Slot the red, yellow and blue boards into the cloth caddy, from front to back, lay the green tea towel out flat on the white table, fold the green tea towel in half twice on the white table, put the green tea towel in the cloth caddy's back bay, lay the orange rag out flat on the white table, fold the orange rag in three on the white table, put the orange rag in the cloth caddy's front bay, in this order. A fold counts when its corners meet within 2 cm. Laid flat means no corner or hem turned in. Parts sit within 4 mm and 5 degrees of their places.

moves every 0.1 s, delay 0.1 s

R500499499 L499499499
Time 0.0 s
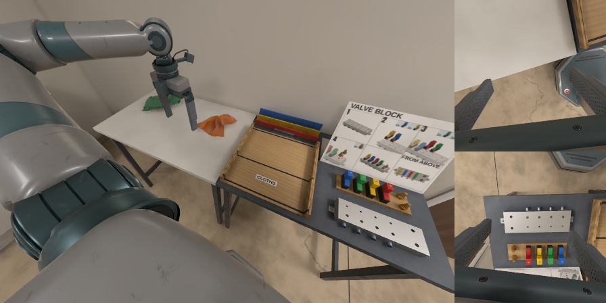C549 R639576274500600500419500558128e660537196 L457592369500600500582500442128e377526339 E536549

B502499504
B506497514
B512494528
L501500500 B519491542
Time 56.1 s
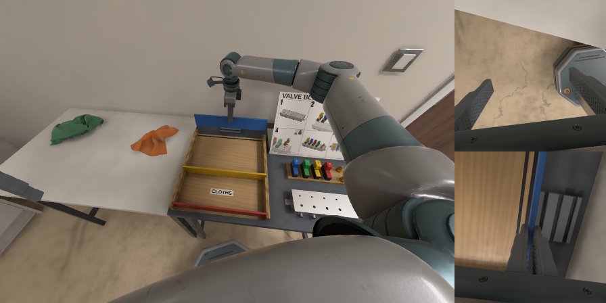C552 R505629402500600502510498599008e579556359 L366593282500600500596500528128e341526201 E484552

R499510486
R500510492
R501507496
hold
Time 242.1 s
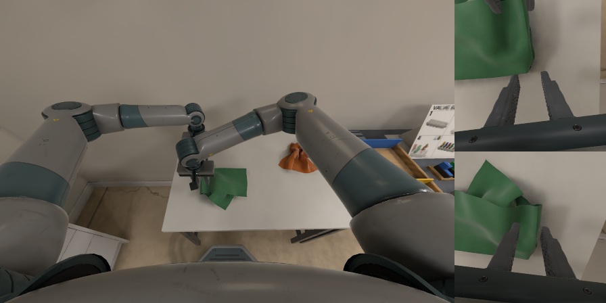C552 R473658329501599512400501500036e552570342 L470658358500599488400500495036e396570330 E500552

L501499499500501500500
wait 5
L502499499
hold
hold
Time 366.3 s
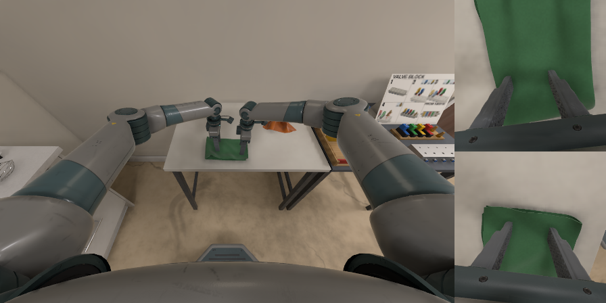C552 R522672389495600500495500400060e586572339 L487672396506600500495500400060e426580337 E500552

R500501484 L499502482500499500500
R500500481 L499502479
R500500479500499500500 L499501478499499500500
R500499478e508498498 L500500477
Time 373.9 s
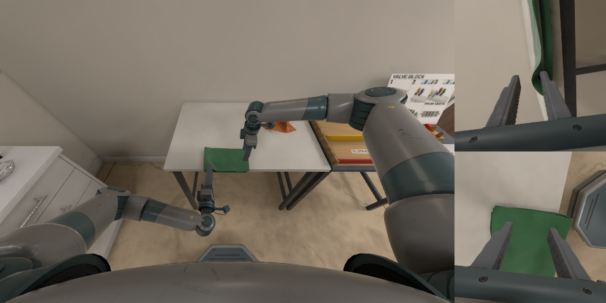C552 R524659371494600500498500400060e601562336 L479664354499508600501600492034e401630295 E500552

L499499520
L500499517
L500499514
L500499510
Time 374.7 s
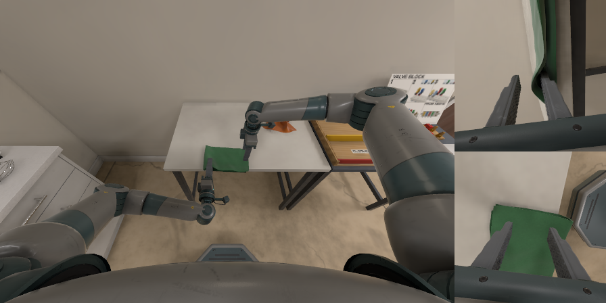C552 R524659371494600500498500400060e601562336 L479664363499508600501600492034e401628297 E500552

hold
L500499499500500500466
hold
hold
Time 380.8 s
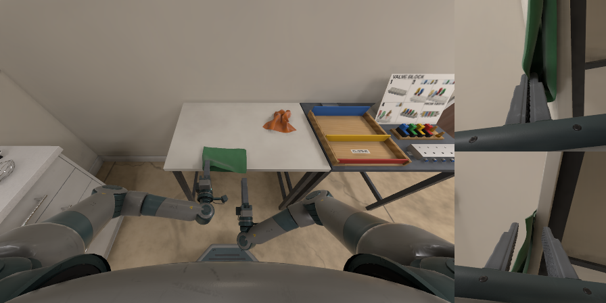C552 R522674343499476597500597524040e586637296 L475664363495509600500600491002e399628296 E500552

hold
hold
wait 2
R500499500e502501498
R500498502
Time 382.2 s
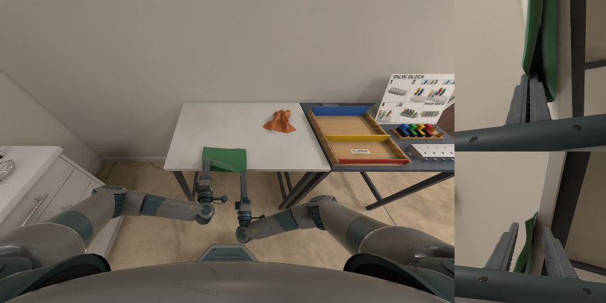C552 R522672350499474597500597526040e589638292 L475664363495509600500600491002e399628296 E500552

R501498515e504501496
R501498513
R501499509e504503494
R500499506
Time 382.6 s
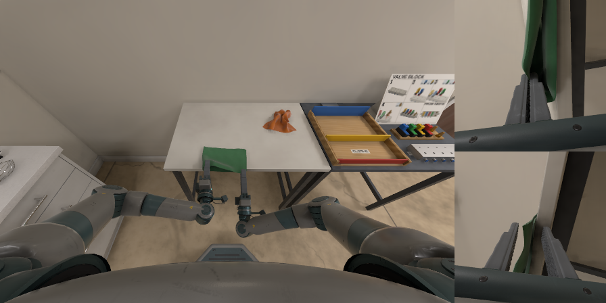C552 R522672355499474597500597526040e590639291 L475664363495509600500600491002e399628296 E500552

hold
Re501502496
hold
hold
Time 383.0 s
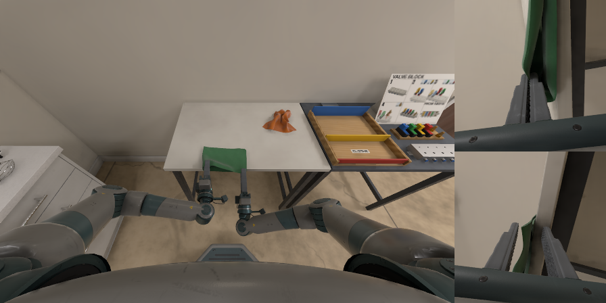C552 R522672356499474597500597526040e590639290 L475664363495509600500600491002e399628296 E500552

hold
hold
R500499501500500500477
R500500502
R500500504
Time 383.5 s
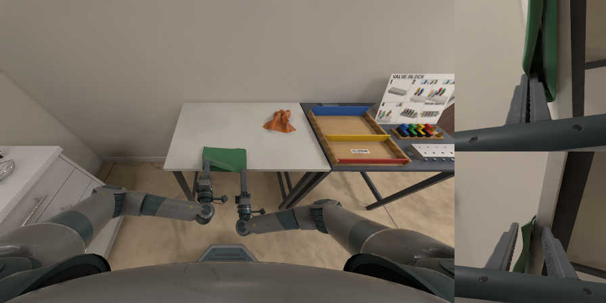C552 R522672356500474597500597526038e591640289 L475664363495509600500600491002e399628296 E500552

R500500503
hold
hold
hold
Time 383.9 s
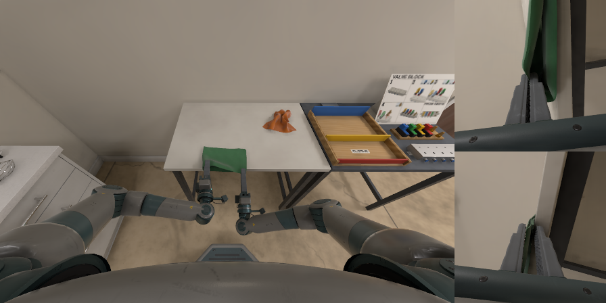C552 R522672357500474597500597526016e591640290 L475664364495508600500600492002e399628296 E500552

R500499502500500500484
hold
hold
hold
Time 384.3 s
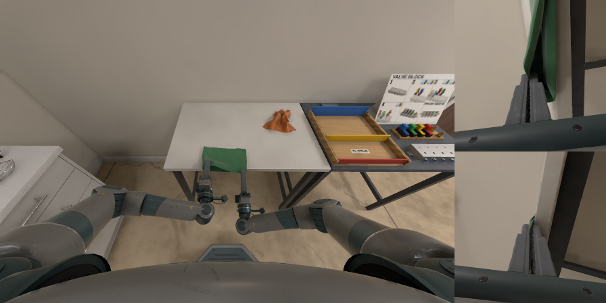C552 R522672357500474597500597526004e590639290 L475664363495509600500600491002e399628296 E500552

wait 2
L500500497500501500500e499498502
L500501494
L500502490501502500500
L500503488501502500500
L499503486501502500500
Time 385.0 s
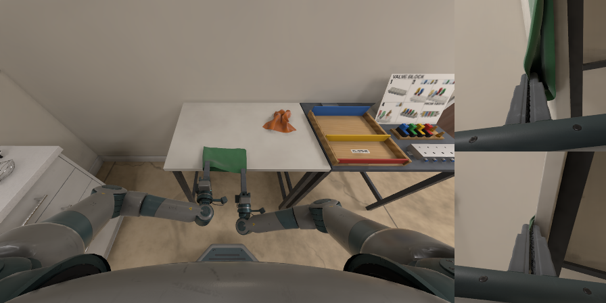C552 R522672357500474597500597526004e590639289 L475665362497508600500600492002e399628296 E500552

L499503486501502500500
L499502487501502500500
L500502489501502500500
hold
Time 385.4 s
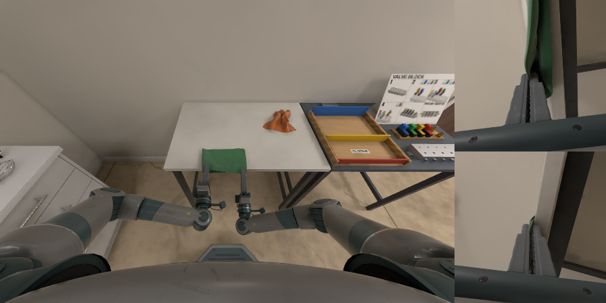C552 R522672357500474597500597526004e591639290 L475666358499507600500600493002e398629294 E500552

hold
hold
hold
L500498497500500500516
L500497494
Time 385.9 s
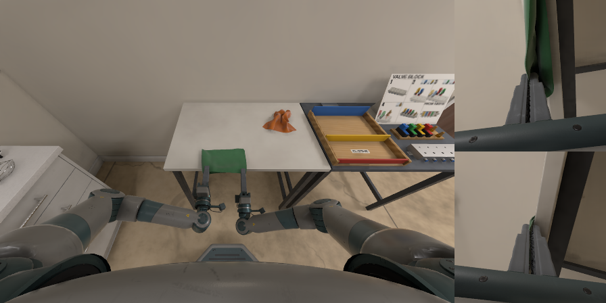C552 R522672357500474597500597526004e591639290 L475666357500507600500600493002e397629293 E500552

L500496489e499499500
L499496486
L499496483501500500500
L499498482502500500500
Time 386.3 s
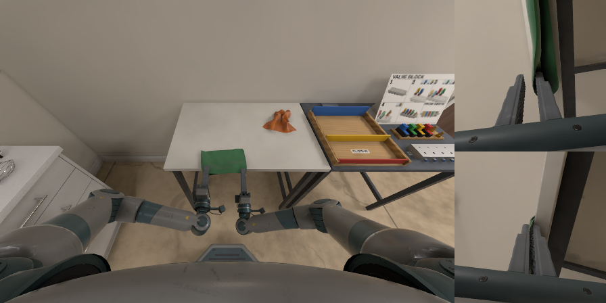C552 R522672357500474597500597526004e591640290 L475665353500507600500600493018e397629293 E500552

L500499481503500500500
L500499481e499509485
L500499483502500500500
L500499487e497509483
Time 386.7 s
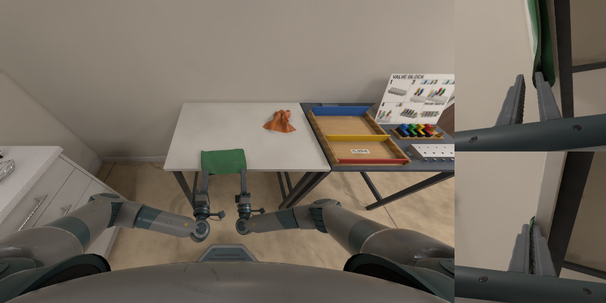C552 R522672357500474597500597526004e590640290 L475665348500505600500600495018e397631290 E500552

L500499491
hold
hold
hold
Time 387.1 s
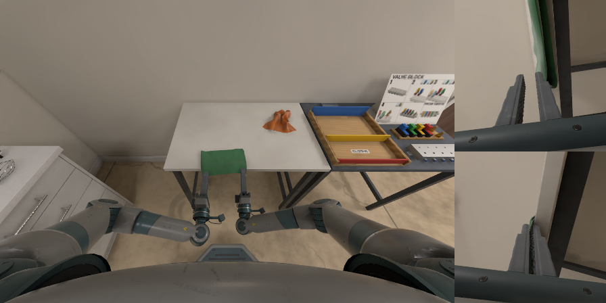C552 R522672357500474597500597526004e590640290 L475665345500504600500600496018e396634286 E500552

hold
L500502498501500500540
L499505497501500500540
L498511495501500500528
L497515494
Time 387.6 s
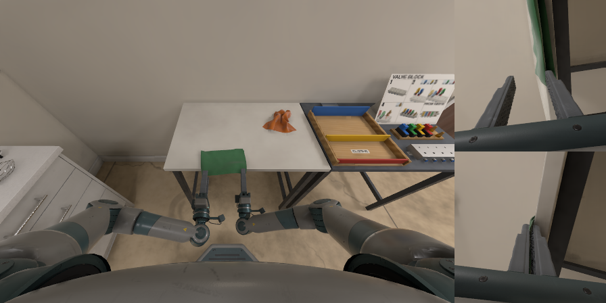C552 R522672357500474597500597526004e590640290 L475666345500503600500600497058e396634285 E500552

L497516494
L499513495
L499508497
L500504498
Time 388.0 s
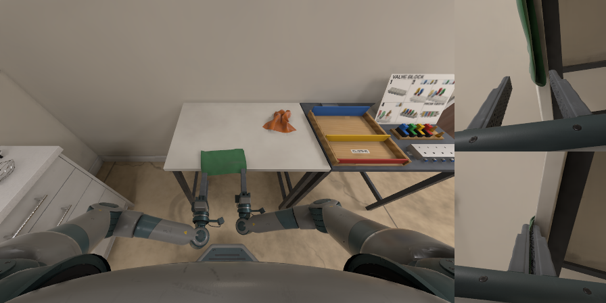C552 R522672357500474597500597526004e590640290 L474671343500503600500600497064e397635283 E500552

hold
hold
hold
L500499501
L500499503
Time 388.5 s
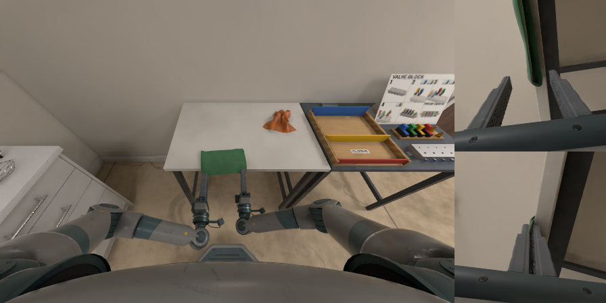C552 R522672357500474597500597526004e590640290 L474672343500503600500600497064e397636283 E500552

L500499506
L500499510
L500500513
L500500516e502496510
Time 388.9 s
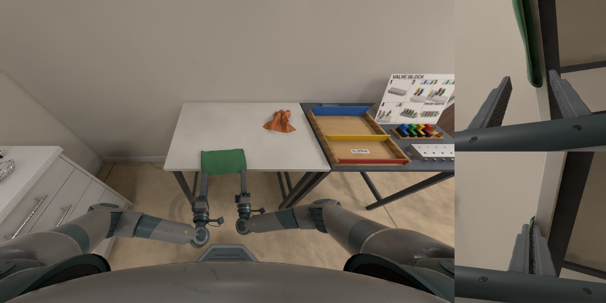C552 R522672357500474597500597526004e590640290 L474672345500503600500600497064e397636283 E500552

L500500517
L500501518
L500501516
L500500514
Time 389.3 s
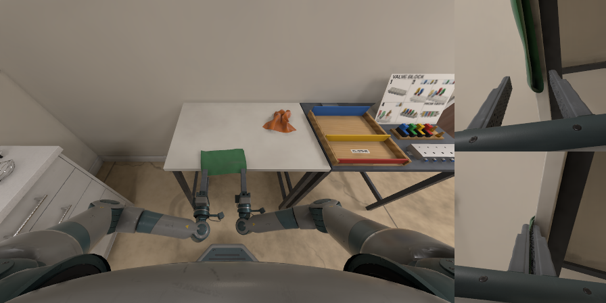C552 R522672357500474597500597526004e590639290 L474672350500503600500600497064e397634286 E500552

L500500510
L500500506
hold
L500500501
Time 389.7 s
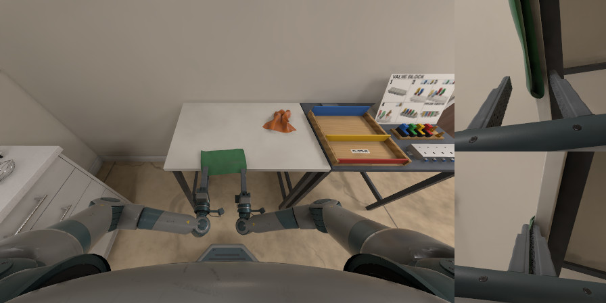C552 R522672357500474597500597526004e591639290 L474672354500503600500600497064e398634287 E500552

hold
hold
hold
L500499498500500500460
hold
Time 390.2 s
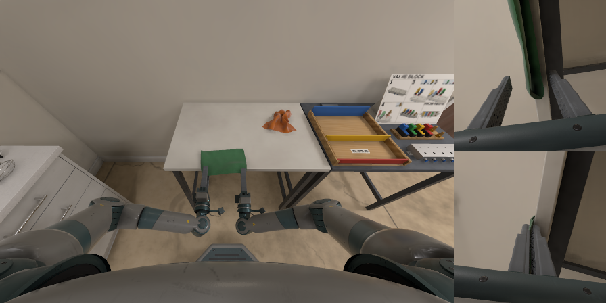C552 R522672357500474597500597526004e591639290 L474672355500503600500600497064e398633287 E500552

L500500497
L500500497
hold
hold
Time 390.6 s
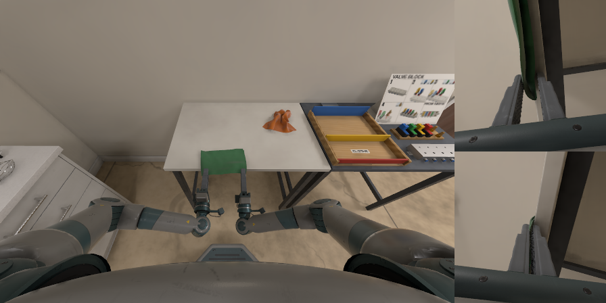C552 R522672357500474597500597526004e591639290 L474672354500503600500600497024e398634287 E500552

hold
L500499499500500500476
hold
hold
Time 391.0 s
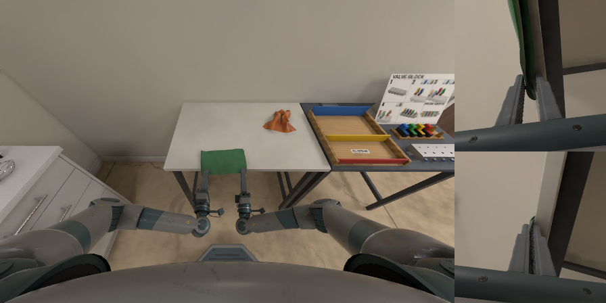C552 R522672357500474597500597526004e591639290 L474672354500503600500600497005e398634287 E500552

hold
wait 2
R500498501499500500500 L500499499
R500495501498500500500 L500497500498499500500
R500491503495500500500 L500493501497499500500
